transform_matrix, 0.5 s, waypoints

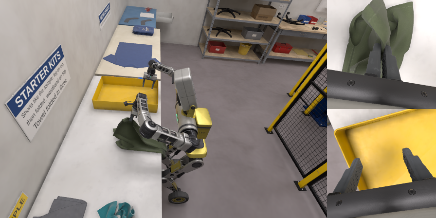R 326 -405 1053, 15 15 -98, 99 -5 15, 70. L 442 -40 1018, 35 9 -93, -3 -99 -10, 5. Base. Camera 345 881 2010, -10 -72 -68, -99 4 11
right matrix: 0.028 0.988 0.154 0.326 0.988 -0.051 0.146 -0.405 0.152 0.148 -0.977 1.053; gripper: 0.070
left matrix: 0.937 -0.031 0.347 0.442 -0.065 -0.994 0.087 -0.040 0.342 -0.104 -0.934 1.018; gripper: 0.005
base: 0.000 0.000 0.000

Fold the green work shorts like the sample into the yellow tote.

right matrix: 0.028 0.988 0.154 0.326 0.988 -0.051 0.147 -0.405 0.153 0.148 -0.977 1.053
left matrix: 0.901 -0.087 0.425 0.464 -0.141 -0.985 0.099 -0.100 0.410 -0.149 -0.900 0.975; gripper: 0.007
